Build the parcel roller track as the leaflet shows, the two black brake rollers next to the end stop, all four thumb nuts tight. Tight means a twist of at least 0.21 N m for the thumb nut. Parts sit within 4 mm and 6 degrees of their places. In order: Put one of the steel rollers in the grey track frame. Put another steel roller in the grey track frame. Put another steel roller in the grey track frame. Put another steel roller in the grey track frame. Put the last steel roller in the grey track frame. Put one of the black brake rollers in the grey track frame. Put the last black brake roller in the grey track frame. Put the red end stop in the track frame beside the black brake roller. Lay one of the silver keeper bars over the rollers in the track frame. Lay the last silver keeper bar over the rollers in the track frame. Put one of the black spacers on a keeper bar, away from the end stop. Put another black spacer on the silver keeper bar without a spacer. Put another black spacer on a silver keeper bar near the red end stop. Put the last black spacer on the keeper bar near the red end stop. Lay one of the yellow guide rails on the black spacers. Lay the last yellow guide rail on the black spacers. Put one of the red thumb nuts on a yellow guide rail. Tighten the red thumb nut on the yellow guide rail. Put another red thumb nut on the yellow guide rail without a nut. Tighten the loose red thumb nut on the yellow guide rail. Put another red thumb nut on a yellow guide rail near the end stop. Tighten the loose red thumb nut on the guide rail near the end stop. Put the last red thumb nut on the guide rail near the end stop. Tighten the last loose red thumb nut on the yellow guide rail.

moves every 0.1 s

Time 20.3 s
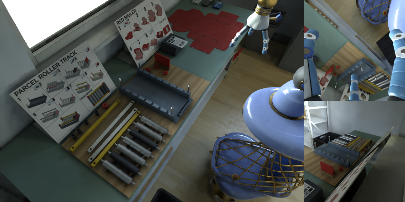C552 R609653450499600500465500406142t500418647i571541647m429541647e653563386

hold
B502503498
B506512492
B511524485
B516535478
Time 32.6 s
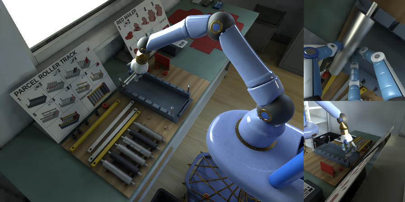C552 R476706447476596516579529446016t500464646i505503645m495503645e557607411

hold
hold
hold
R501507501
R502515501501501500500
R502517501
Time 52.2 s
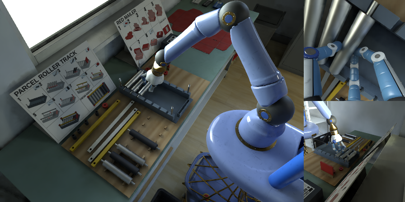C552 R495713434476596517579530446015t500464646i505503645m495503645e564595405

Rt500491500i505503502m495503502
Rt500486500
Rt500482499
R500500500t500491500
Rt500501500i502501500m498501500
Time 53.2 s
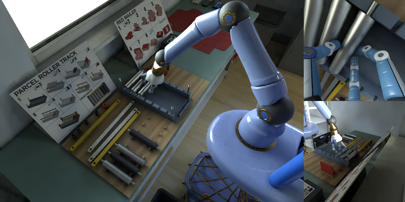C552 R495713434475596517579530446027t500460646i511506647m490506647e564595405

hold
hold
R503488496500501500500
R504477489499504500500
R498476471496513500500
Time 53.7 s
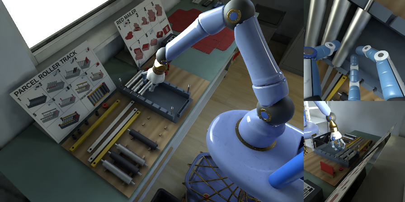C552 R496707431476596517576529442027t500460646i511506647m489506647e566591403

R491483453492523500500
R486489443491528499500
R485492440491528499500
R484495439492528499500e478494465
R484497439492528499500e479496465
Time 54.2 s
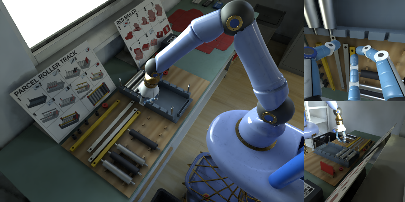C552 R489703400484598512538517409027t500460646i511506647m489506647e558585386

R483498439493527499500
R483498440493527498500
R483500440494528498500
R483501440494528498500
R483502440494527497500
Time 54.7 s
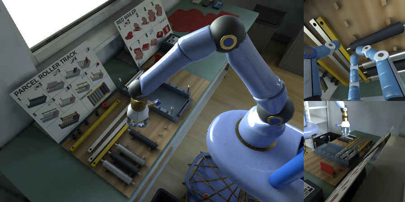C552 R480703367492600506489505401027t500460646i511506647m489506647e547586369

R483504441495528497500
R483506441496528497500
R484508444496527497500
R488512457497522498500
R491514471498515499500
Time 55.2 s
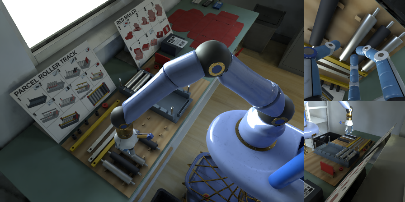C552 R473707340500600501446501416027t500460646i511506647m489506647e537594354

R496509486
R499503496499502500500
hold
hold
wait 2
Rt500498501
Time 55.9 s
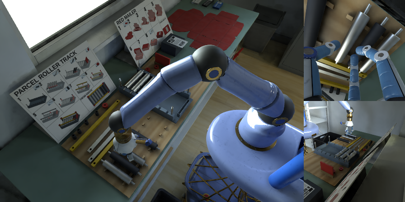C552 R472709338500600500443500418028t500459647i511506647m489506647e535597352

Rt500497501
hold
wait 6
R500508499
R500516499
R500520499
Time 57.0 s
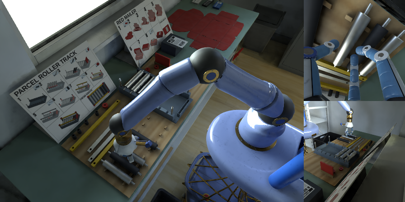C552 R472713338500600500443500418029t500457647i511506647m489506647e534598352

R500520500
R500516500
R500510500
hold
R500502500i499501501m500501501
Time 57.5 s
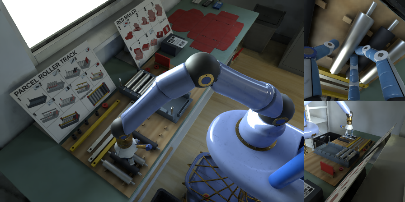C552 R472719338500600500443500418028t500457647i510505646m490505646e531602352

Ri500502501m501502501
Ri499503501m501503501
Rt500503500i497500500m503500500
Rt500505500i495498500m505498500
Rt500506500
R500501500t500506500i495498500m505498500
Rt500507498i492496495m507496495
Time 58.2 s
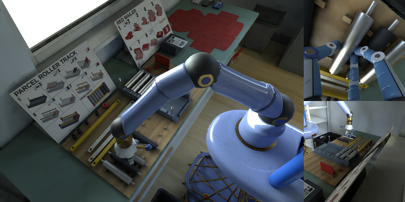C552 R472719338500600500443500418021t500461647i507504648m493504648e531602351

Rt500517494i480489485m520489485
Rt500527490i471483473m529483473
Rt500529488i470483471m531483471
R501498501t500529488i469483471
R503487507500496501500i470483472
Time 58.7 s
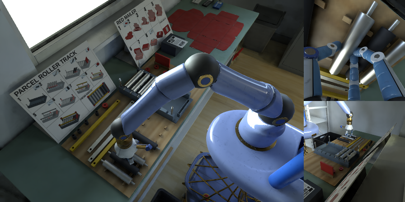C552 R472719338500600500443500418016t500463646i505502645m495502646e531602352

R505477514501492501500
R508474521501488502500
R509479522501487501500
R506487516501491501500t500528489
R502495506501497500500
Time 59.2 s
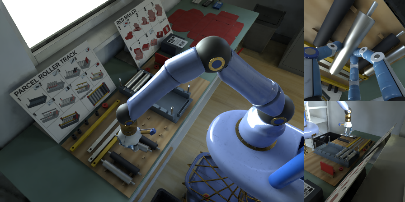C552 R475709347497600502459500409016t500464646i505503645m495503646e538593358

hold
hold
R504493511501495500500
R509487524502489501500
R515485538502482502500
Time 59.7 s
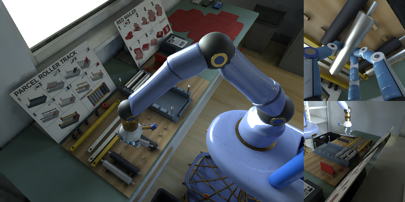C552 R477707352496600503466502406016t500464646i505503645m495503646e540591360

R518487548503476502500
R520489554505473502500
R521492555506473502500
R521494555506474502500
R521495555506474501500
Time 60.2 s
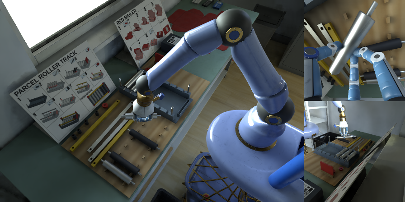C552 R487702379488599508512509401016t500464646i505503645m495503646e553583374

R521497555506473501500
R521498555507473501500
R521500556508473501500
R521502555508473500500
R520505554508473500500
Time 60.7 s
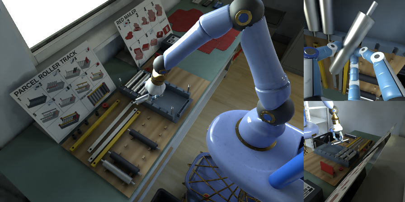C552 R497701409481597513557522421015t500464646i505503645m495503646e564582389

R519507552509474500500
R515510540507479500500
R511512526505486500500
R505508513503493500500
hold
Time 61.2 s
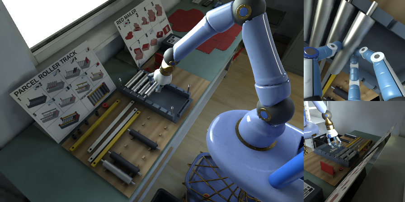C552 R504706428476596516579529446015t500464646i505503645m495503646e570586400

hold
hold
hold
R500508500500500501500
R501515500
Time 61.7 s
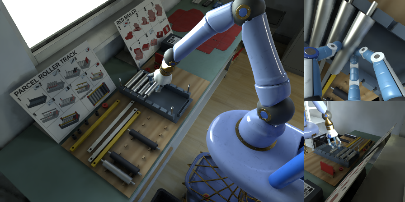C552 R504708428476596517579529446015t500464646i505503645m495503646e569586400

R500517500
R500514499
R500508499
hold
hold
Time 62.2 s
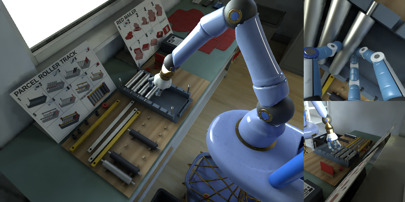C552 R504714427475596517579530446015t500464646i505503645m495503646e566589400

hold
Rt500507498i485492489m515491489
Rt500488500i505503501m495503501
Rt500484499
Rt500483499
Rt500497500i503502501
Rt500504501
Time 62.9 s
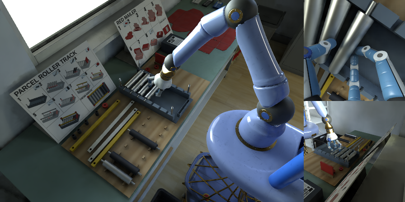C552 R504713427475595517579530446031t500452645i509505646m490505646e566588400

R499501501t500506502
hold
hold
hold
hold
R503489497
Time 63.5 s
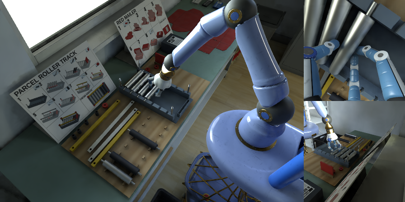C552 R504714428475595517579530446028t500458647i510506647m490506647e566589400

R503478491
R495477474
R486484457499501500500
R479490448498504500500
R478493446497509500500e480493466
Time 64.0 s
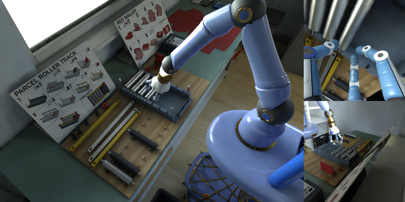C552 R500705411475596516577529443028t500458647i510506647m490506647e565582390

R477495446495517500500e478497468
R476495446492524500500e479500472
R476496446490529499500
R476498446490532499500
R475499446491534499500
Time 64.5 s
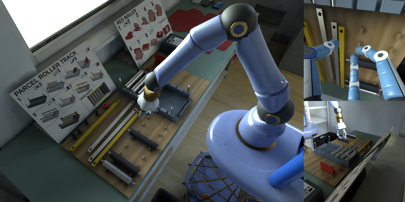C552 R488703383483598512544518412028t500458647i510506647m490506647e554582374

R475499446491536498500
R475499447491537498500
R475500447492537497500
R475501447493536497500
R475502446494534497500
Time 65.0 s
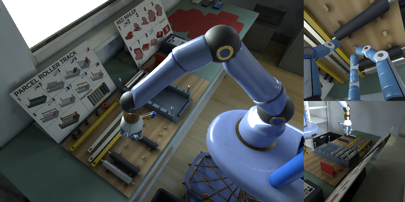C552 R475703354494600505480504402028t500458647i510506647m490506647e542589360

R475503447495531497500
R475505447496527497500
R476507448498518498500
R478508451499509500500
R483511461
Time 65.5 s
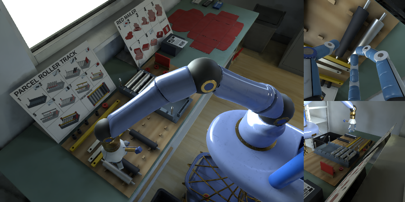C552 R462706326501600501443501418028t500458647i510506647m490506647e531603345

R488512474
R493508488
hold
hold
hold
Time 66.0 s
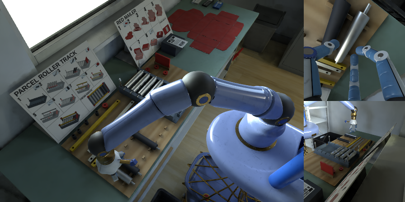C552 R459709319500600500443500418028t500458647i510506647m490506647e528609341

hold
hold
hold
R500499500
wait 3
R500508500
R500516500
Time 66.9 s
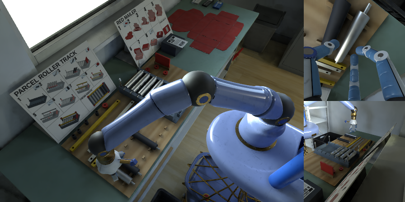C552 R459710319500600500443500418028t500458647i510506647m490506647e528609341

R500521500
R500520500
R500516500
R500510500
R501505501
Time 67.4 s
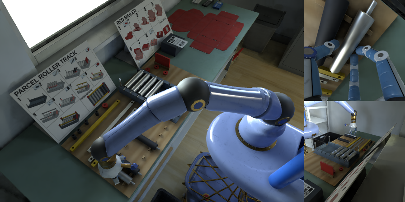C552 R459719319500600500443500418027t500458647i510506647m490506647e526614340

hold
hold
hold
Rt500505500i495497500m504498500
hold
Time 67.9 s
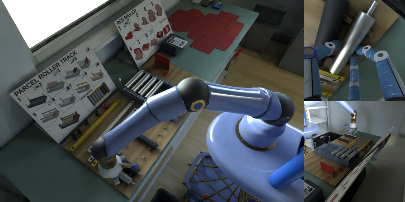C552 R459719319500600500443500418025t500460647i510506647m491505647e526614340

R500500500t500505500m504497500
Rt500501500i498498499m501499499
Rt500511497i486491490m513492491
Rt500522492i475485479m524485480
Rt500530488i469481470m531482471
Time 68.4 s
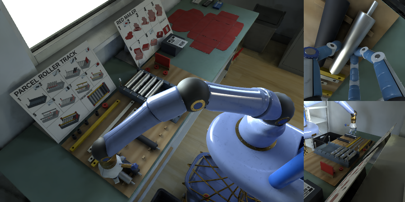C552 R459720319500600500443500418017t500463646i505503646m494503645e526615340

R500498501i470482472m530483473
R502488504500498500500
R505478509500495500500
R508475514501493501500
R509478516501492501500
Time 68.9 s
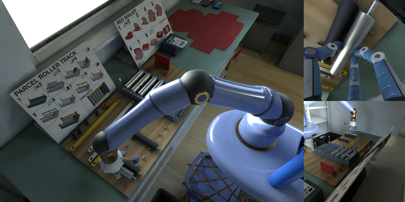C552 R461713322499600501448500414016t500464646i505503645m495503645e528608343

R506486511501494500500
R503495505
hold
hold
R506493510501496501500
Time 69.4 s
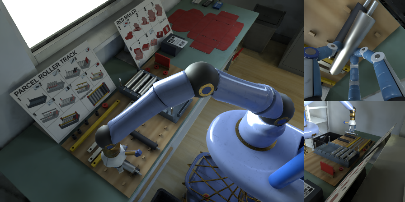C552 R463709325499600501453500412016t500464646i505503645m495503645e530604345

R512487521501491501500
R520485535502485502500
R524488544503480502500
R527490549503478502500
R528492550504478501500
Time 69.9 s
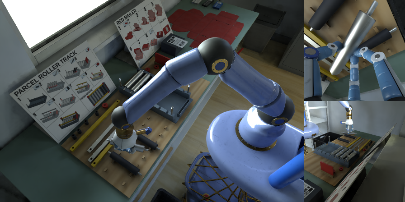C552 R472704344493600504480503402016t500464646i505503645m495503645e540591356

R528493550504478501500
R528494550505479501500
R528496551505479501500
R528497551505479501500
R528498551505479500500
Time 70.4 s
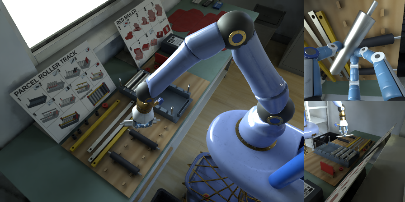C552 R487701371487599509519511402016t500464646i505503645m495503645e552582369

R528498550506479500500
R527499550506479501500
R527500551506478501500
R528501551506478500500
R528502551507479499500
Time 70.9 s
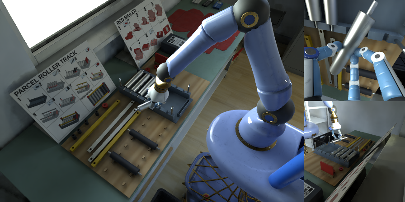C552 R501701398481597513555521419016t500464646i505503645m495503645e565578382

R527504550507479500500
R526507548507479500500
R521510538506483500500
R515512525505488500500
R507508512503494500500
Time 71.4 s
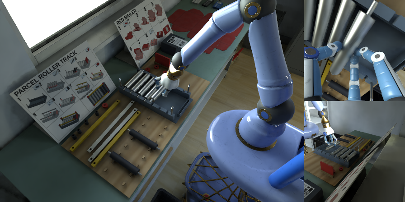C552 R513706420476596516578529444016t500464646i505503645m495503645e573580393

R503502504
hold
hold
R499507499
R499514500
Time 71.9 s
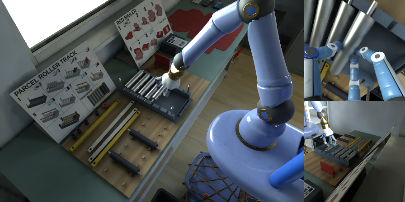C552 R513708421476596517578530446016t500464646i505503645m495503645e571581394

R500517500
R501514500
R500508499
R500502500
hold
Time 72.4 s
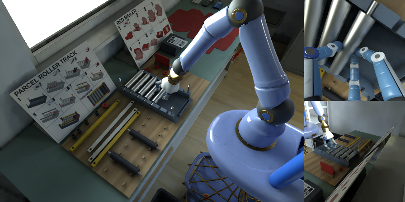C552 R513714421476596517578530445016t500464646i505503645m495503645e566583394

hold
Rt500507498i486492490m513492491
Rt500488500i505503502m495503502
Rt500484499i505503501
Rt500483499
Rt500496500i503501500m497501500
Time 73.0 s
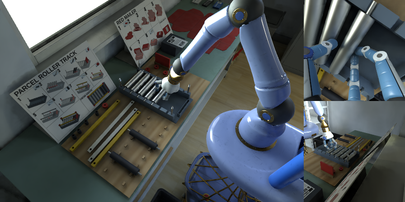C552 R513713421476596517578530445029t500453645i509506646m491506647e566583393

Rt500503501
Rt500506502m499500500
hold
Rt500503501
hold
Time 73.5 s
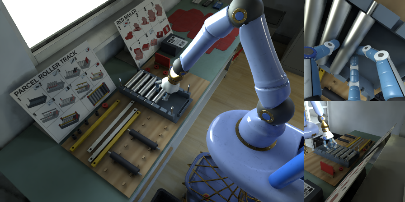C552 R513714421476595517578530445028t500458647i511506646m490506647e566583393

hold
hold
R503489498
R504478493499502500500
R499473481496512500500e515484485
R491476468492522500500
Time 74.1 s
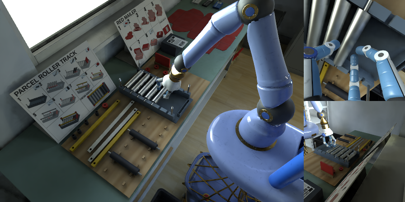C552 R514706418477596517574529439028t500459647i511506646m490506647e571579390

R482483456490530500500i499500500
R478489451489534499500
R475494448490536499500
R474497448491536498500
R473500448491535498500
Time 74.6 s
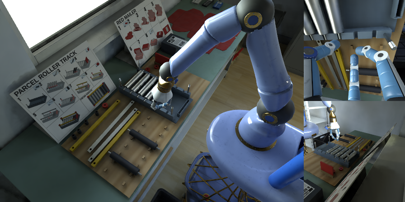C552 R503701392486599511525514404027t500459647i510506646m490506647e563577377

R473502449492535498500
R474505450493535497500
R474507451493535497500
R475510455494533497500
R478513461496530497500
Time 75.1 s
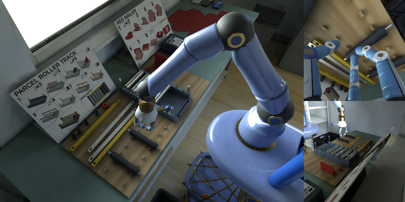C552 R490704366497600503463502407027t500459647i510506646m490506647e549583366

R484514471497522498500
R490514482498514499500
R496509493
R499503498499502500500
hold
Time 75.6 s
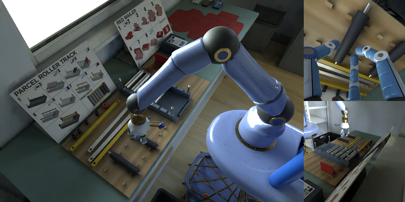C552 R485709357500600500443500418027t500459647i510506646m490506647e542589361

hold
R500508501
R501517501500499500500
R501521501
R501520500
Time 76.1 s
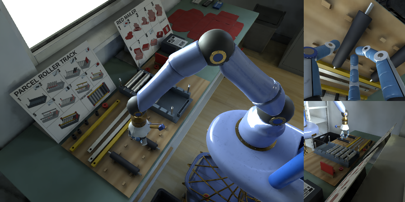C552 R485715357500600500443500418027t500459647i510506646m490506647e540592362

R500516500
R500510500
R500504500
hold
hold
R500500500t500503500i498499500m502499500
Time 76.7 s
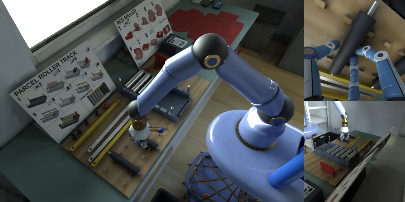C552 R485720357500600500443500418027t500459647i510506646m490506647e537595362

Rt500505500i496497500m504498500
Rt500505500m505497500
Rt500502500i496497500m503498500
Rt500506498i494496496m506496496
Rt500517495i481489486m518489486
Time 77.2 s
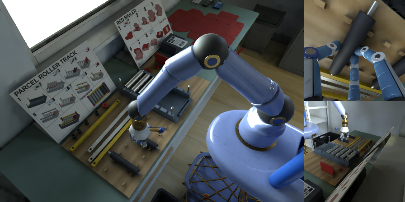C552 R485720357500600500443500418020t500463647i507504647m493505647e537595362

Rt500527490i472483475m528483475
R500498500t500530488i470482472m530482473
R501489500m530482473
R501480502501498500500
R502475504501497501500
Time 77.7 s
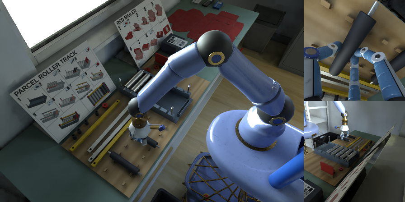C552 R485715357500600501445500417016t500464646i505504645m495504645e539592362

R503477505500496501500
R503486503
R501494501
hold
hold
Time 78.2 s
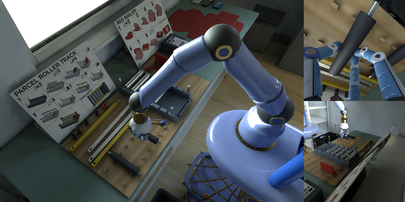C552 R486710359499600500447500415016t500464646i505504645m495504645e543588363

R502487503501499500500
R504473507501497500500
R510461515501490501500e527477502
R516457523502483502500
R521463531503477502500
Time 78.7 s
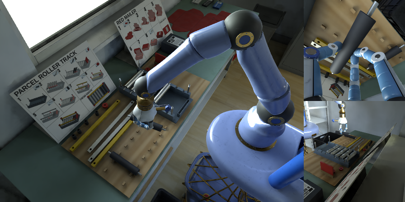C552 R491693366496600503463501407015t500465646i505504645m495503645e554579364

R525473536504473502500
R525484538505471502500
R526492538506470502500
R526498538506471502500
R525502538506471502500
